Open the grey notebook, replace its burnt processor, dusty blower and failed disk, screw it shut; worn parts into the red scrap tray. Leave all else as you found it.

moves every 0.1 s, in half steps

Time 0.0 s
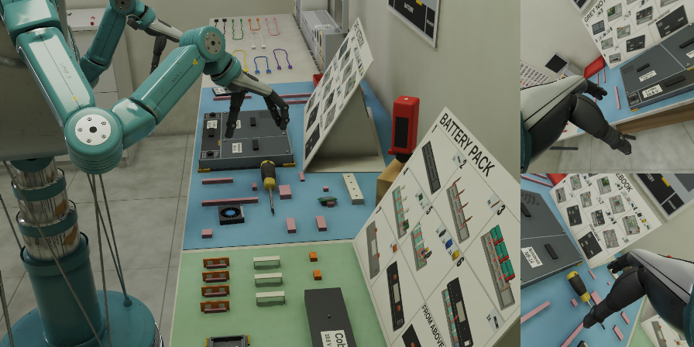C526 R495618539500600500593500538096t515488623i521606624m504606625e428596479 L441612635500600500408500462096t515512623i521394624m504394625e373618640

hold
R496486501500484500500
R491462502500460500500
R488442501500440500500
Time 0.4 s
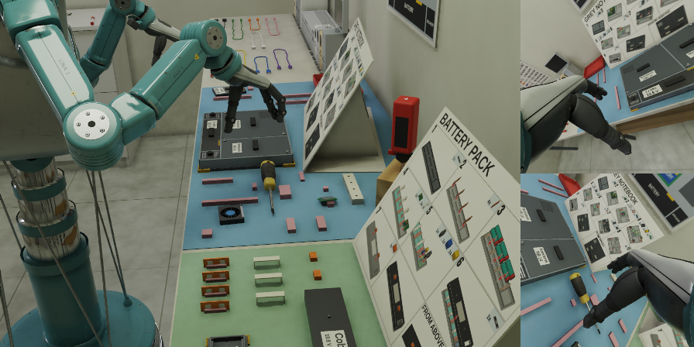C526 R494613540500600500584500555096t515488623i521606624m504606625e429593477 L441612635500600500408500462096t515512623i521394624m504394625e373618640

R489434498500432500500
R488430501500428500500
R490432503501428502500e538462501
R490440503501436502500
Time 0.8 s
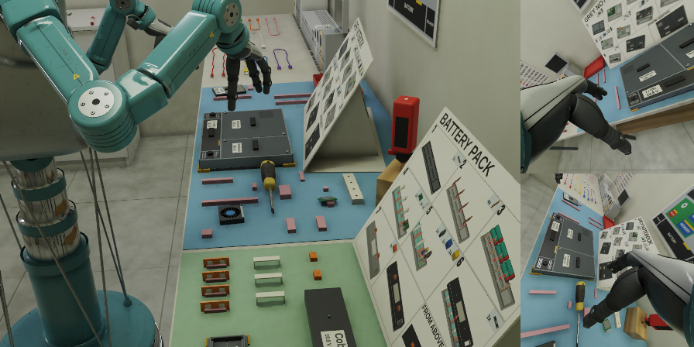C526 R492599540501600500546500589096t515488623i521606624m504606625e436584473 L441612635500600500408500462096t515512623i521394624m504394625e373618640

R491452502501448502500
R494470499500468500500
R497488500
hold
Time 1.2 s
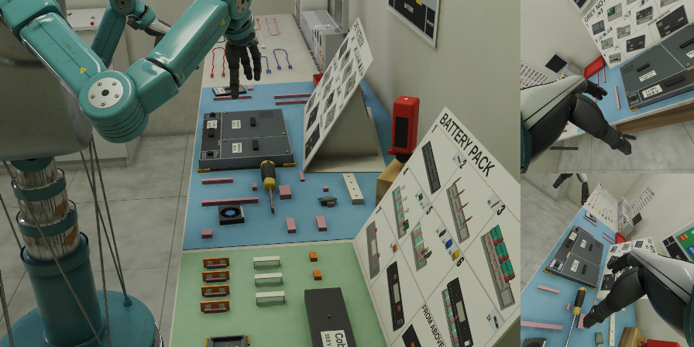C526 R491594540501600500528500596096t515488623i521606624m504606625e440580475 L441612635500600500408500462096t515512623i521394624m504394625e373618640

R500500500500500500500
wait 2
B502500499
B511502496
B526504491
B539506486
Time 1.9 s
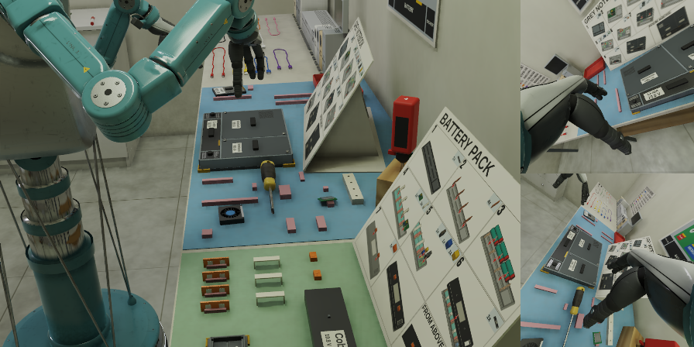C526 R494593541501600500529499596096t515488623i521606624m504606625e443580477 L445612636501600500407501463096t515512623i521394624m504394625e379618642

B542507485
B535506488
B519503493
hold
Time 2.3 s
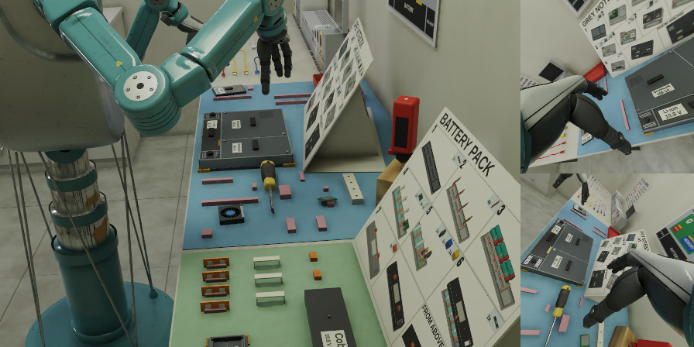C526 R507594544500600500533500594096t515488623i521606624m504606625e453580481 L462612642500600500406500466096t515512623i521394624m504394625e394618649

hold
hold
hold
hold
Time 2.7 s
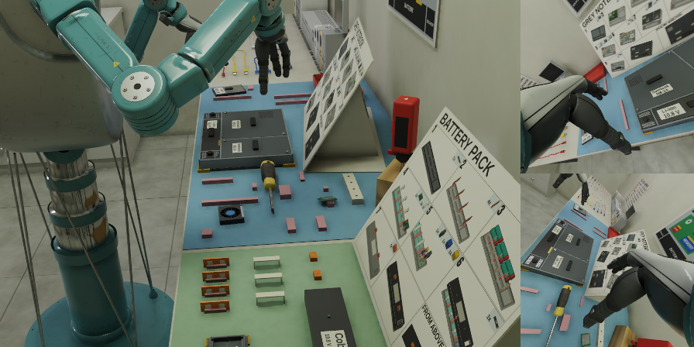C526 R506594544501600500533500594096t515488623i521606624m504606625e452580481 L460612641500600500406500466096t515512623i521394624m504394625e393618649

R500500500
hold
hold
R500502500 L500502500
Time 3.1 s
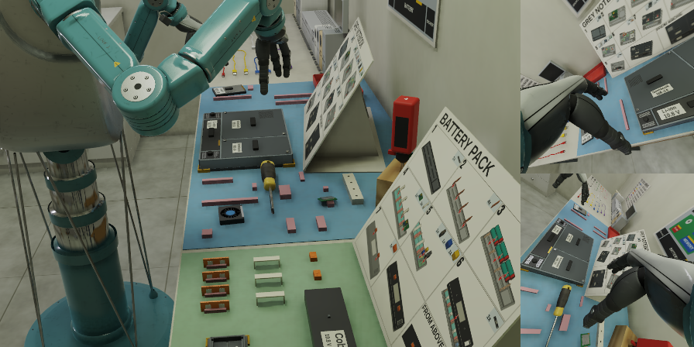C526 R506594544501600500533500594096t515488623i521606624m504606625e452580481 L461612641500600500406500466096t515512623i521394624m504394625e393618649

R500512500e501504494 L500512500e501510504
R500528500e502512489 L500528500e503528500
R503544500e502524486 L501544502e503544490
R503554500e500532487 L502552499e496552481
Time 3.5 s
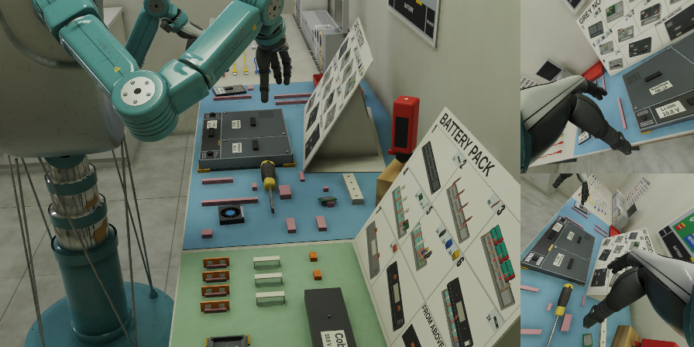C526 R506599544501600500533500594096t515488623i521606624m504606625e452583479 L461618641500600500406500467096t515512623i521394624m504394625e393624648

R500556500e498534487 L500556500e492552479
R499550498e499532488 L500550500500500500500e497548482
R500544500e502530489 L500544500e502546483
R500542500e503528490 L500542500e504546485
